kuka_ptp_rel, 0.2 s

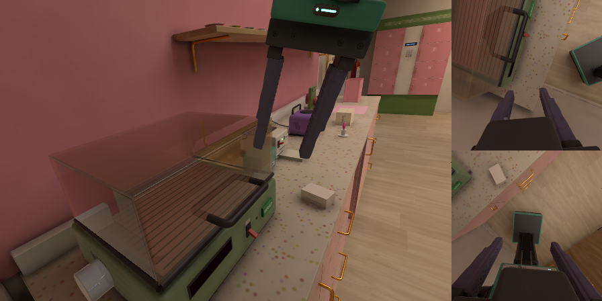R joints 133 10 -72 82 134 -115 89, 329 34 499, 0 0 -100, 0 -100 0, 80. L joints 146 -12 69 130 44 75 34, 167 490 375, 22 16 -96, -34 -91 -23, 42. Torso joints 888. Camera -57 586 466, 92 -12 -38, -16 -98 -9

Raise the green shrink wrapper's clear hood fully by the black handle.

R: PTP_REL {A1 -0.10, A2 -0.02, A3 -0.05, A4 0.08, A5 -0.07, A6 0.11, A7 0.00}
L: PTP_REL {A1 2.95, A2 1.82, A3 8.18, A4 5.47, A5 9.27, A6 -8.17, A7 -10.29}
